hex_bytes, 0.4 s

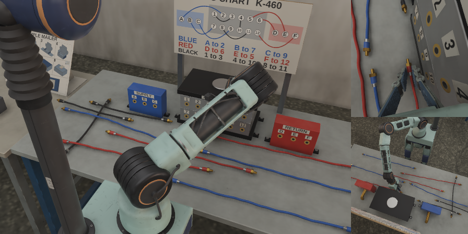R 160 904 1075, -21 95 23, 32 -16 93, 16. Base. Camera 1782, 0 61 80, 100 0 0

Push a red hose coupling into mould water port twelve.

8AD7FE6668017FE82BFFF800800800
